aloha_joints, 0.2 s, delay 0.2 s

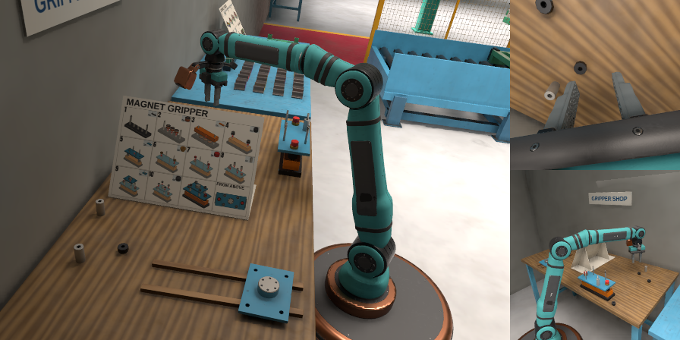R joints 35 14 80 0 86 -78, 669 -425 135, 0 0 -100, -68 73 0, 42. Base. Camera 623 1075 745, -9 -85 -52, -99 4 11
[0.608, 0.245, 1.396, -0.005, 1.497, -1.354, 0.39, 0.000, 0.000, 0.000]

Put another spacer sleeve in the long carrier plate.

[0.580, 0.428, 1.203, -0.005, 1.502, -1.559, 0.39, 0.000, 0.000, 0.000]
